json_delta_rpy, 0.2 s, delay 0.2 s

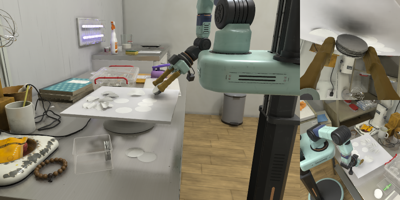R 282 -150 142, 68 31 -66, -41 91 0, 52. Camera 177 720 362, 15 -94 -31, -99 -16 0

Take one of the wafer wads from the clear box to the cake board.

{"arm": {"position": {"x": -4.9, "y": -3.0, "z": -4.3}, "grip": 0.51}}
